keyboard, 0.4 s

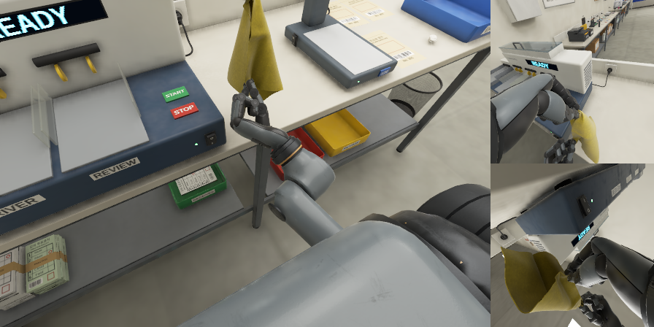R 4 321 403, -9 -50 86, -99 -1 -11, 0, tips 12 41 123, 23 46 124, 6 45 64, -14 42 57. L 1 154 441, 11 90 41, 97 0 -25, 0, tips 15 -39 124, 24 -52 125, 6 -49 124, -14 -43 56. Head -28 56. Camera 1274, 0 83 56, 100 0 0

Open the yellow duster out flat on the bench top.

-
